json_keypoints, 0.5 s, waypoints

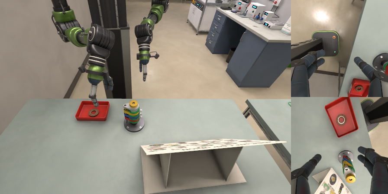R 448 -80 1051, 0 1 -100, -85 52 0, 92, tips 0 -55 146, 12 54 147, -12 54 147. L 244 154 991, 0 -1 -100, 99 -11 0, 73, tips 0 46 146, 12 -44 146, -12 -45 147. Base. Camera 919 -17 1482, -68 19 -70, 24 97 4
{"right": {"points": [447.7, -81.0, 1171.1, 495.6, -109.4, 1051.0, 400.1, -51.3, 1051.2], "thumb": [0.0, -55.2, 146.0], "index": [11.5, 53.8, 146.9], "middle": [-11.5, 53.6, 146.9]}, "left": {"points": [244.3, 154.9, 1110.5, 290.3, 148.9, 990.4, 197.6, 159.5, 990.7], "thumb": [0.0, 45.8, 145.5], "index": [11.5, -44.4, 146.5], "middle": [-11.5, -44.8, 146.6]}, "base": [0.0, 0.0, 0.000]}

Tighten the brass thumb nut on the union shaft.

{"done": true}
